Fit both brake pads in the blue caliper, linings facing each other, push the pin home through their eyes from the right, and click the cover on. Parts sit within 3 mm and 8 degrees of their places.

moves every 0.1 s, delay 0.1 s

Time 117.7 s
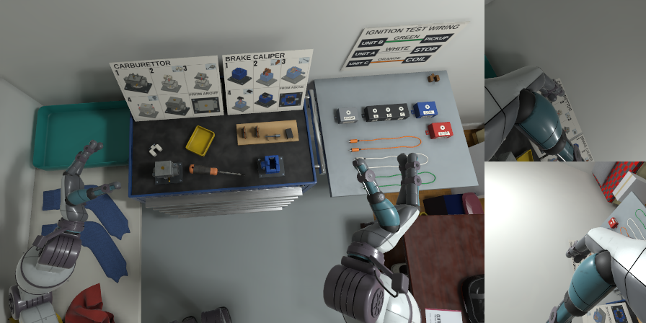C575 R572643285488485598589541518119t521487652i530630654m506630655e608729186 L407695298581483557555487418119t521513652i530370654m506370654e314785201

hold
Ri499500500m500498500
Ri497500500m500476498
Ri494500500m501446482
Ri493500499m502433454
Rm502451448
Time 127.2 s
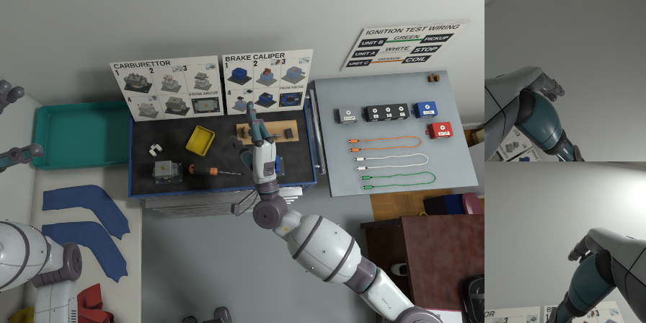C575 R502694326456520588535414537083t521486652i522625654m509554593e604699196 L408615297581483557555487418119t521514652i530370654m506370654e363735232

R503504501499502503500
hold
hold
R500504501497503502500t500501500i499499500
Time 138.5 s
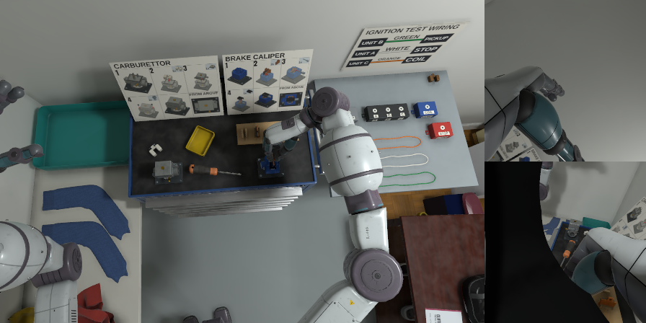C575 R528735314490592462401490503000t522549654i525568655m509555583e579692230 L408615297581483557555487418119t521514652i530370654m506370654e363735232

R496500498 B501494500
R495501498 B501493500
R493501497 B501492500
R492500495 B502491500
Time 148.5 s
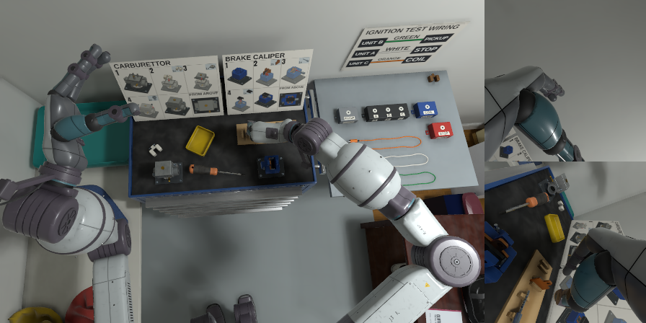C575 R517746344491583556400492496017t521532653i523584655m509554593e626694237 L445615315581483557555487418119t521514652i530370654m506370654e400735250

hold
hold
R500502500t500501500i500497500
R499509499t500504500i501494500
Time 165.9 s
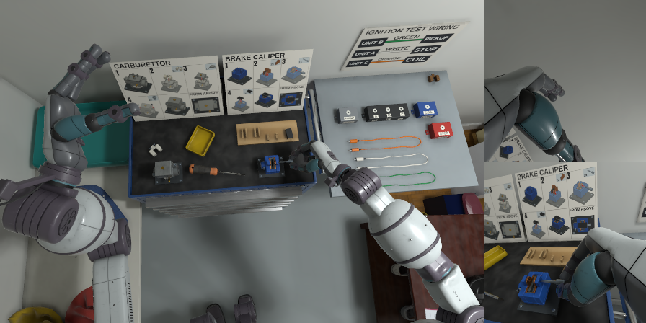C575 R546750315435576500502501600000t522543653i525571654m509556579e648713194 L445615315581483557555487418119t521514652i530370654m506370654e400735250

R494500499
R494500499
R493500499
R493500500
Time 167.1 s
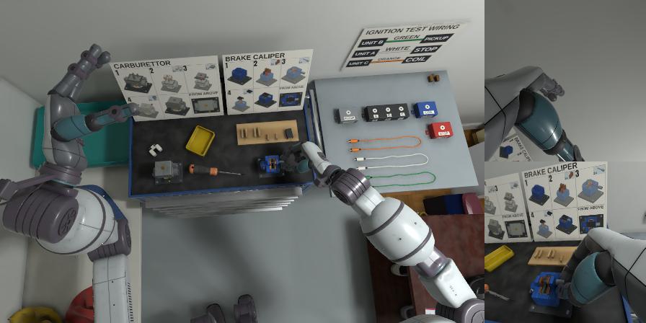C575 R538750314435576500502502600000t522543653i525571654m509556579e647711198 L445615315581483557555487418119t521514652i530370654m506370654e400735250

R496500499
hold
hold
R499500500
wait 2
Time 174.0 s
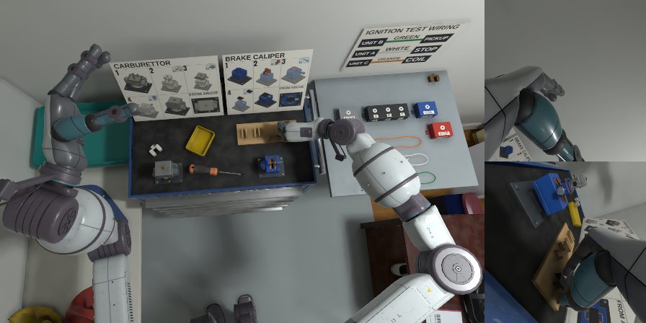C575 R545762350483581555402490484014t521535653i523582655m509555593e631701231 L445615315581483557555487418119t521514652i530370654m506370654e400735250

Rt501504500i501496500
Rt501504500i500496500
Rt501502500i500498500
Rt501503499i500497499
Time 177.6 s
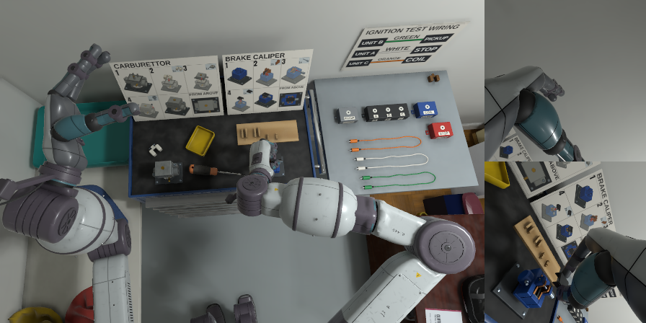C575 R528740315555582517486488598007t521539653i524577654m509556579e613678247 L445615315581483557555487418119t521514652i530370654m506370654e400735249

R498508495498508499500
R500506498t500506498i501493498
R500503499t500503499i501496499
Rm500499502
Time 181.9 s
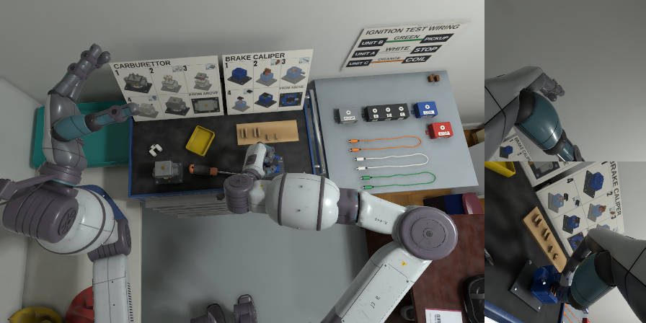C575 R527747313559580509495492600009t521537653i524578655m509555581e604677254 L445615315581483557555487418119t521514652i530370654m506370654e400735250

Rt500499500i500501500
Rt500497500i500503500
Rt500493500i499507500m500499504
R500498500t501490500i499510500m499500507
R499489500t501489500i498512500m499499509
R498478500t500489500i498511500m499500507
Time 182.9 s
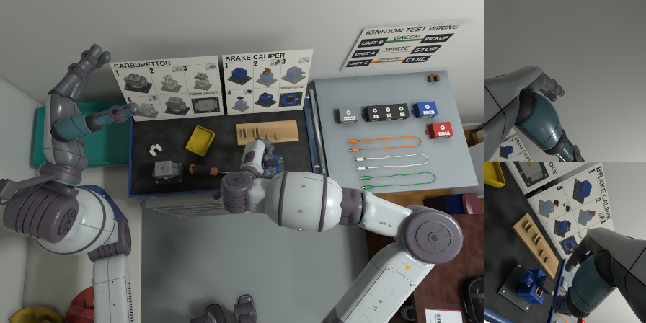C575 R524735312559580510495492600034t521521653i521596655m508554591e603672253 L445615315581483557555487418119t521514652i530370654m506370654e400735250

R489472498m500500501e488473496
R492481499
R496491500499500500500
hold
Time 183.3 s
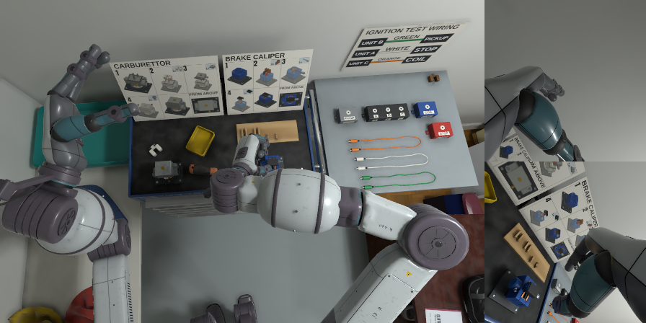C575 R520723312559580509495492600035t521520653i521596655m508554592e599662252 L445615315581483557555487418119t521514652i530370654m506370654e400735250

hold
hold
hold
hold
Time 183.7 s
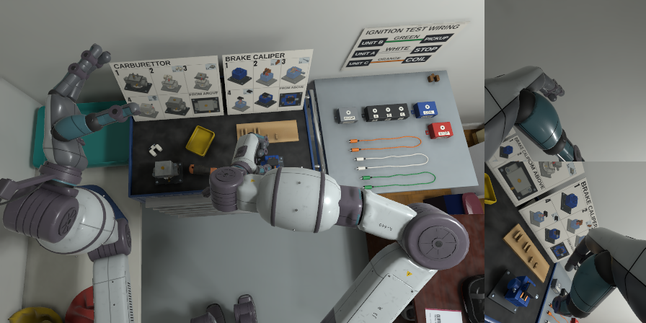C575 R519722312559580509495492600035t521520653i521596655m508554593e598662252 L445615315581483557555487418119t521514652i530370654m506370654e400735250

hold
hold
hold
hold
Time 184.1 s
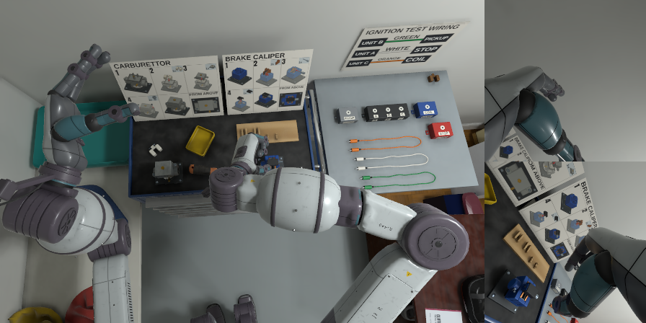C575 R519722312559580509495492600035t521520653i521596655m508554593e598662252 L445615315581483557555487418119t521514652i530370654m506370654e400735250

hold
hold
hold
hold
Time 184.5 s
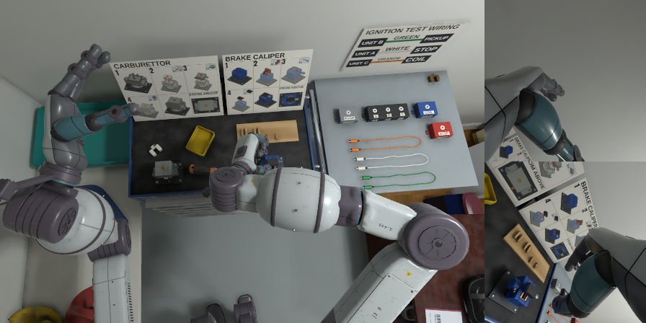C575 R519722312559580509495492600035t521520653i521596655m508554593e598662252 L445615315581483557555487418119t521514652i530370654m506370654e400735250

done
